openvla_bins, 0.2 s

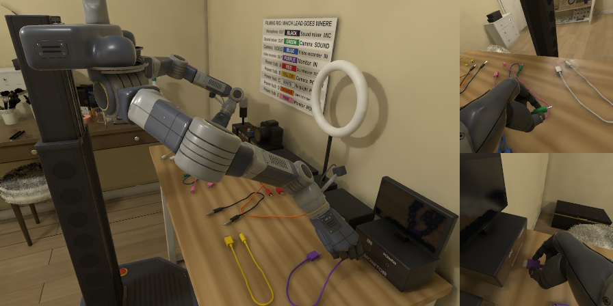R 307 249 702, 47 72 51, 31 40 -86, 4, tips 13 34 123, 16 61 124, 7 45 62, -10 43 56, -22 42 51. L -95 -66 1314, -32 79 52, 39 -39 83, 0, tips 16 -36 124, 16 -58 125, 6 -45 62, -10 -42 56, -22 -42 51. Base. Camera 567, 0 -91 -43

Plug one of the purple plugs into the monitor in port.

131 127 129 128 134 131 0 128 128 128 128 128 128 128 128 128 128 128 128 128 128 128 128 128 128 128 128 128 0 128 128 128 128 128 128 128 128 128 128 128 128 128 128 128 128 128 128
